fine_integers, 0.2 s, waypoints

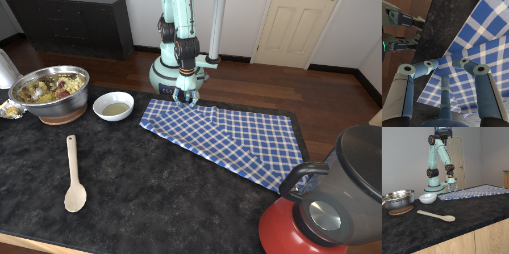R 269 124 24, 0 0 -100, 100 -3 0, 33, tips 0 -24 147, 21 12 147, -21 12 147. Camera 944 243 570, -69 -9 -72, -17 99 3
26930,12396,2370,22503,21920,17,3270,0,-2425,14653,2097,1183,14681,-2136,1247,14655

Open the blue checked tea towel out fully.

26915,12226,1627,22525,21883,39,3246,0,-2395,14653,2117,1183,14638,-2171,1230,14666
